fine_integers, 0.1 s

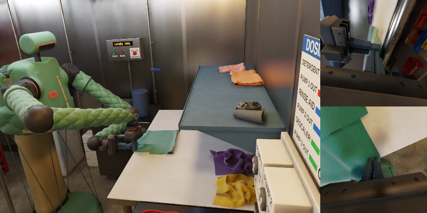R 720 -128 914, 0 0 -100, -16 -99 0, 4. L 684 -130 923, 98 16 -11, -11 0 -99, 2. Base. Camera 1308 -1341 1646, -30 89 -34, 95 30 -8
71992,-12790,91359,31280,-2443,-11,405,68375,-13006,92262,-13543,11662,-10301,189,0,0,0

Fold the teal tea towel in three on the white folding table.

71901,-12762,90994,31282,-2458,-30,693,68816,-13110,92397,-13546,11710,-10540,0,1,-1,-3
